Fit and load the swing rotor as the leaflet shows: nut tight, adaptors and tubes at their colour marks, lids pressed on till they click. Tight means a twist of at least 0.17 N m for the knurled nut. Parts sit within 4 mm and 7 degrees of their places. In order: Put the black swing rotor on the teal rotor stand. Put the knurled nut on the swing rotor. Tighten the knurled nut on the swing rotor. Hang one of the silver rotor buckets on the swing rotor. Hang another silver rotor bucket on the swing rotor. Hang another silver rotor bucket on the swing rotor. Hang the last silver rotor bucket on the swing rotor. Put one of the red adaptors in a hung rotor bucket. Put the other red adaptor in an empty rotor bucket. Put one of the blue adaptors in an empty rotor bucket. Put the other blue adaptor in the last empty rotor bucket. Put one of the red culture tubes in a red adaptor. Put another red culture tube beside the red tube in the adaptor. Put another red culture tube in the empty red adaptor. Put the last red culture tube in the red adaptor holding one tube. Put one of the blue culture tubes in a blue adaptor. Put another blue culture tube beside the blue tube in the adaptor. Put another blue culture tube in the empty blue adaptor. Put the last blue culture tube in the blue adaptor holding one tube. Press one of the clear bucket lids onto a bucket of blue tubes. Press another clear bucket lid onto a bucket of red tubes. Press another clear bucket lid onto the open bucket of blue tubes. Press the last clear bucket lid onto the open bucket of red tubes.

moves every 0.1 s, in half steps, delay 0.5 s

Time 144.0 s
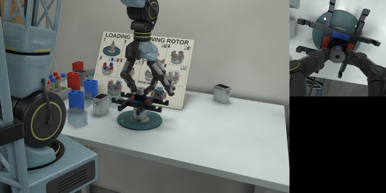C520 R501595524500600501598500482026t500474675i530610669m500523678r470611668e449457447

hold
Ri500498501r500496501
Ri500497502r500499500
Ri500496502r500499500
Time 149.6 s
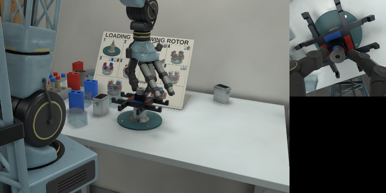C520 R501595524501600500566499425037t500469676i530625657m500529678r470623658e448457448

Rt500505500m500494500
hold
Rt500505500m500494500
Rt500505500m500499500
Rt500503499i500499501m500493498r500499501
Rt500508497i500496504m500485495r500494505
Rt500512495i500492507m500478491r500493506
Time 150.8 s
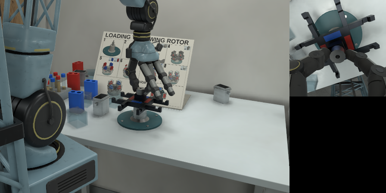C520 R501595524501600500566499425026t500474676i530621660m500523678r470620661e448457448

Ri500493504r500492505
Ri500492504r500492505
Ri500493504r500492505
R500498500500504500500i500493504r500493503
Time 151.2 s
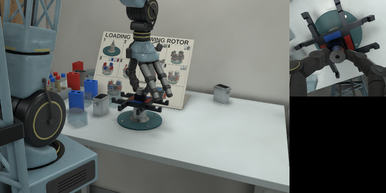C520 R501596524501600500567499425025t500474675i530611668m500523678r470611668e448457448

R500498500500506500500i500494503
R500498500500508500500
R500498500500508500500i500498501r500497501
R500498500500508500500i500498501r500498501
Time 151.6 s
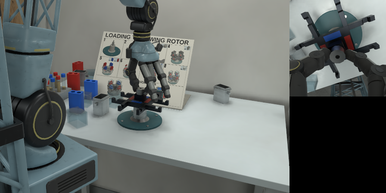C520 R501596524501600500567499425025t500474675i530602673m500523678r470601673e448457448

R500498500500508500500
hold
R500498500500504500500
R500500500500500500500
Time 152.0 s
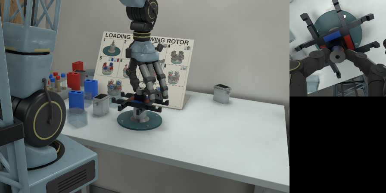C520 R501595524501600500563499422026t500474676i530596676m500523678r470596675e448457448

hold
hold
hold
hold
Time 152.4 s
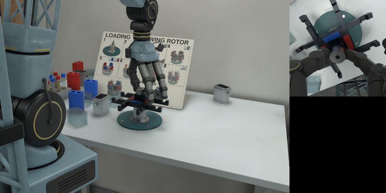C520 R501595524502600500560499420026t500474676i530595677m500523678r470595676e448457448

Rt500508498m500487496
Rt500501500m500498500
Rt500499500m500501500
hold
Rt500499500m500501500
Rt500499500
Rt500496500m500504500
Rt500492499i500513493m500508499r500514493
Ri500520488m500507499r500517491
Rt500497500i500521487m500504500r500517490
Ri500516489r500516489
Ri500512491r500514490
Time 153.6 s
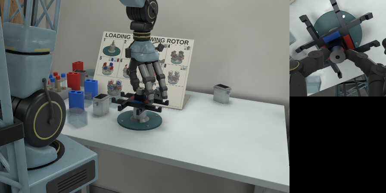C520 R501595524501600500561499421031t500472676i530595677m500525679r470595676e448457448

Rm500499500r500511492
Ri500505496
Rr500502498
hold
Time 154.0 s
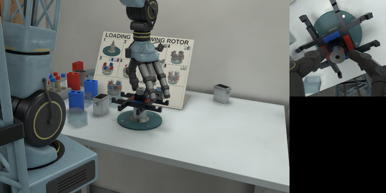C520 R501595524501600500561499421044t500465675i530614665m500532678r470611667e448457448

Ri500501499
R500496500t500497500m500503500
R500490500t500494500m500506500
R500480500t500491500i500502498m500510500
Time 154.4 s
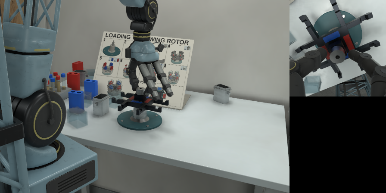C520 R501595524501600500561499421043t500466676i530624658m500532678r470624658e448457448

R499468499501498501500t500489500m500511500
R507460499t500489500m500511500
R525456504
R546462509500498500500
R567472515t500497500
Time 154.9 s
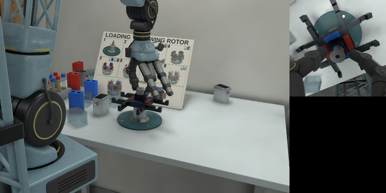C520 R501594525501600500561499421049t500463676i530623659m500535678r470624657e448457447

R581482518
R588490520501500499500
R592492519503500497500
R594492520503500497500
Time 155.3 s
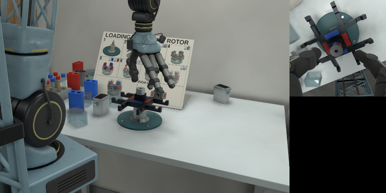C520 R505585525501600501562500421071t500452676i530623659m500547678r470624657e447456444

R591494523502500496500
R588494520502500496500
R587494521503500494500
R587496524
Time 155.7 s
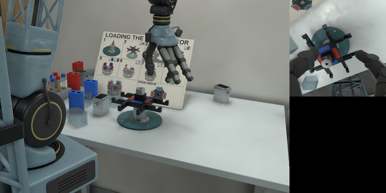C520 R522582529501600501562500422073t500451676i530623659m500547678r470624657e455459452

R583500533503500497500
R583502538504500496500
R581502545
R575502551503500494500
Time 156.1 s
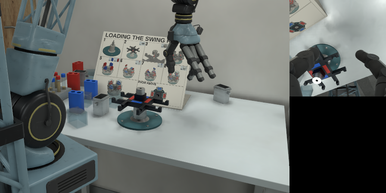C520 R542580534503600502562500422074t500451676i530623659m500547678r470624657e464463461

R569506559503500494500
R562506563503500494500
R560508567504500496500
R559512571504500496500
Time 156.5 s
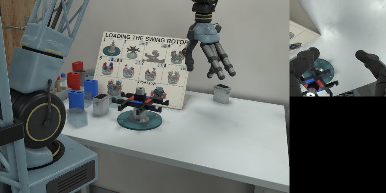C520 R560580541505600504562500422074t500451676i530623659m500547678r470624657e475470470

R556516571504500496500
R552522569503500494500
R545528562503500494500
R531538553
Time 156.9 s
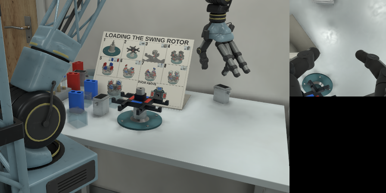C520 R575581554507600505562500422074t500451676i530623659m500547678r470624657e486480481

R519542542
R508544530
R502540523
R499532517
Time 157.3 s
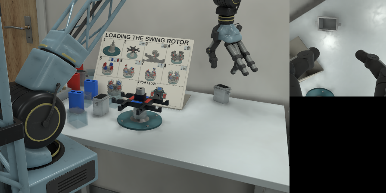C520 R587585569509599507563500422074t500451676i530623659m500547678r470624657e495492492

R498526513
R500520508
R498512504
R499506501
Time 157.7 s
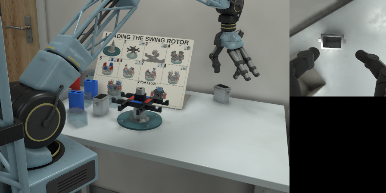C520 R591594577510599508562500422074t500451676i530623659m500547678r470624657e499500498

hold
hold
R500504500
R500508500
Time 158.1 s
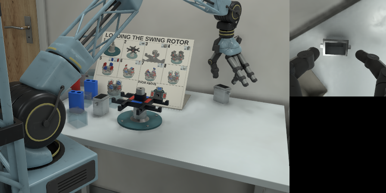C520 R591599579511599508562500422074t500451676i530623659m500547678r470624657e499502499

R499514501
R497516503
R497520503
R499520501
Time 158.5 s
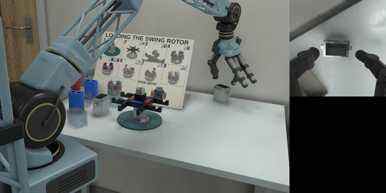C520 R591600579511599508562500422074t500451676i530623659m500547678r470624657e499502499

R499518499
R497514500
R497510500
R499508501
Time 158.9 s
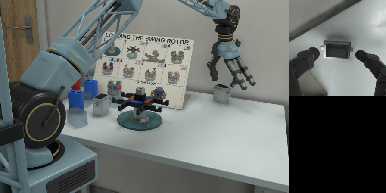C520 R590603580511599508563500422074t500451676i530623659m500547678r470624657e500503500

hold
hold
hold
Rt500502500i500502498m500498500
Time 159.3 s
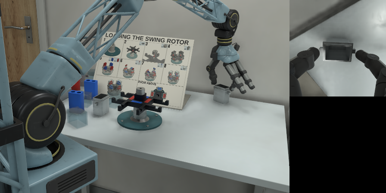C520 R590607580511599508563500422074t500451676i530623659m500547678r470624657e500504501

Rt500505500m500495500
hold
Rt500505500m500495500
Rt500505500m500495500
Rt500505500m500495500
Rt500505500m500495500
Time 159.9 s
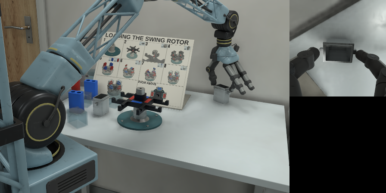C520 R590607580511599508562500422073t500451676i530622659m500547678r470624657e500504501

Rt500505500m500500499
Rt500501500m500499500
Rt500503500i500502498m500494499r500499501
Rt500504499i500498501m500490498r500494505
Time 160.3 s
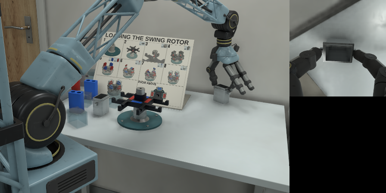C520 R590607580511599508562500422061t500456676i530622660m500541678r470624657e500504501

Ri500495504r500493506
Rt500505499i500495504r500492506
Ri500497502r500492506
Rt500505499m500493499r500492506
Ri500501499r500492505
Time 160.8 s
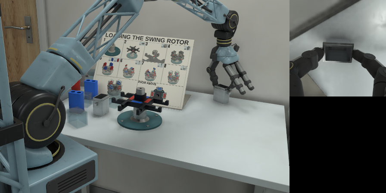C520 R590607580511599508562500422056t500460676i530620661m500538678r470623658e500504501

R499496499r500493504
R499492499
R499486499t500505499m500492499r500497502
R499484499t500506499i500503498m500491499r500496503
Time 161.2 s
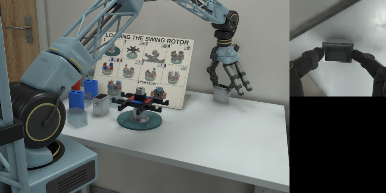C520 R590607580511599508562500422054t500460676i530610669m500538678r470613666e500504501

R499484499m500494499
R500486500t500505500m500494500r500498501
R499488499t500506500i500501499m500494499r500498501
R500504500t500501501i500513489m500501501r500521484
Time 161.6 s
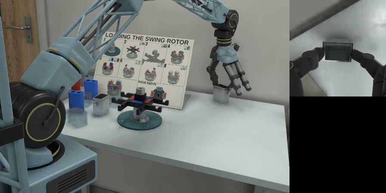C520 R589606580511599508562500422050t500462675i530609669m500535677r470606670e499503500

Rt500502501m500499501
Rt500503501m500499502r500519486
Rm500497501
Rt500505500m500496500
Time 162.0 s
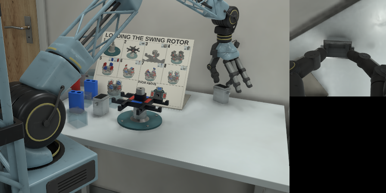C520 R589603580511599508562500422036t500468675i530612668m500527677r470603672e499502500

R500500500t500505500m500495500
Rt500505500m500495500
Rt500505500m500495500
Rt500505500m500495500
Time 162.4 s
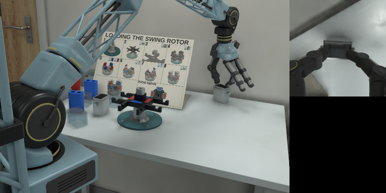C520 R589604580511599508562500422032t500470676i530620661m500526678r470624657e499503500

Rt500505500m500495500
Rt500505500m500495500
Rt500505500m500495500
Rt500505500m500495500
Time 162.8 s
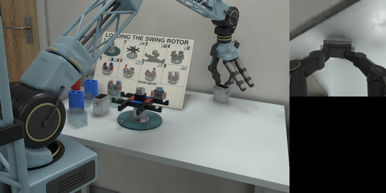C520 R589604580511599508562500422021t500476676i530620661m500520678r470625657e499503500

Rt500505500m500495500
Rt500505500m500495500
Rt500505500m500495500
Rt500498500i500505496m500504500
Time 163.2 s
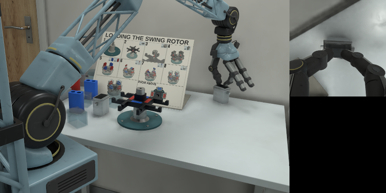C520 R589604580511599508562500422010t500481676i530620661m500515678r470625657e499503500

R499500499501500499500t500493500m500509500
R499498499503500497500t500490500m500512500
R500498500504500496500t500488500m500513500
R500496500503500494500t500488500m500512500
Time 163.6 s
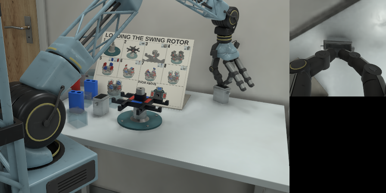C520 R589604580511599508562500422000t500486676i530620661m500509678r470625657e499503500

R500496500505500493500t500487500m500512500
R499496501506500492500t500487500m500512500
R500498500506500492500t500487500m500512500
R499498499506500492500t500487500m500512500
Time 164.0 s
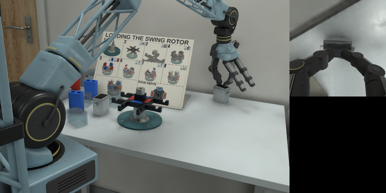C520 R589604580512599510562500422018t500479676i530625657m500520678r470625657e498501499

R499496499506500492500t500488500m500512500
R499498499506502492500t500488500m500512500
R500498500505502493500t500487500m500512500
R500498500506500495500t500487500m500512500
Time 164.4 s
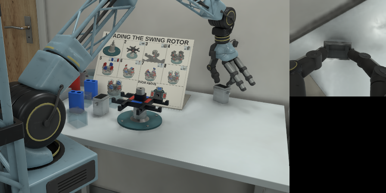C520 R589603580518597514563500422046t500464676i530625657m500534678r470625657e495498498

R499498499506500495500t500488500m500511500
R499498499503500494500
R500498500502500496500
hold
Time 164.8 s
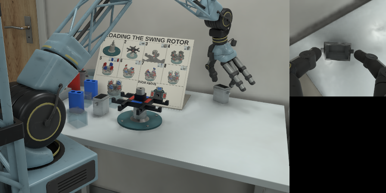C520 R589603580523596518562499422073t500451676i530625657m500548678r470625657e492494496

R500500497
hold
hold
hold
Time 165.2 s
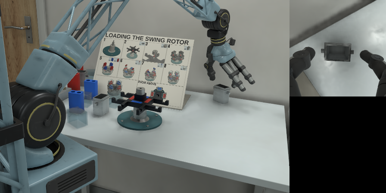C520 R589602580526594520562499422095t500440676i530625657m500558678r470625657e491492495

hold
R500502500
R500506500
R500510500
R500512500
R500512500
R499510499
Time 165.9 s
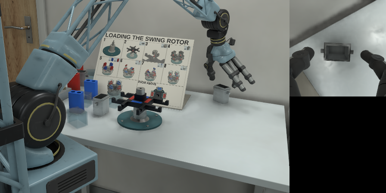C520 R589602580527594520562499422096t500439676i530625657m500558678r470625657e491492495

R499510499
R501510499
R501512499
R500512500
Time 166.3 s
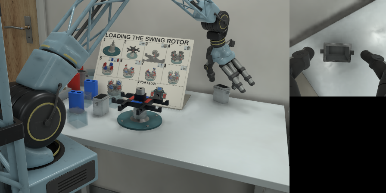C520 R589605580527594520562499422096t500439676i530625657m500558678r470625657e491493496

R500510500
R500510500
R500512500
R500512500
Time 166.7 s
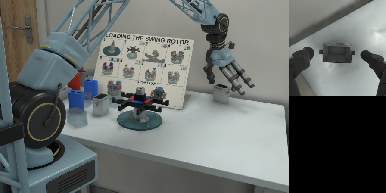C520 R589607580527594520562499422096t500439676i530625657m500558678r470625657e492494496

R500512500
R499510499
R499508499
R500508500
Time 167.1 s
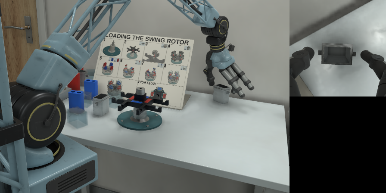C520 R589609580527594520562499422096t500439676i530625657m500558678r470625657e492494497

hold
R500502500
hold
hold
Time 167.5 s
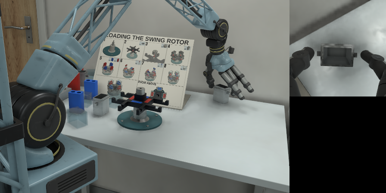C520 R589612580527594520562499422096t500439676i530625657m500558678r470625657e493495497

Rt500502500m500499500
Rt500505500m500496500
Rt500506500m500493500
Rm500496500
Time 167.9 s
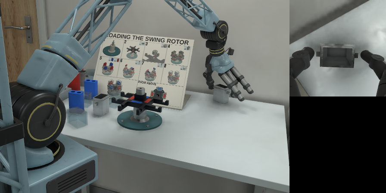C520 R589613580527594520562499422095t500440676i530625657m500558678r470625657e493495498

Rt500502500m500495500
Rt500501500m500495500
Rt500503500
Rt500504500
Rt500499500m500501500
Rt500502500i500498501m500495500r500499501
Rt500505500i500495504m500490499r500494505
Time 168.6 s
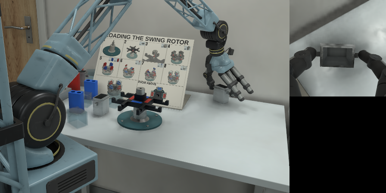C520 R589613580527594520562499422083t500445676i530625657m500551678r470625657e493495498

Rt500508499i500493506m500486498r500493506
Ri500492506r500492506
Rt500510499i500492506m500487498r500492506
Ri500492506r500492506
Ri500492505r500492505
R500496500i500492505r500492505
R499492499i500492505r500492505
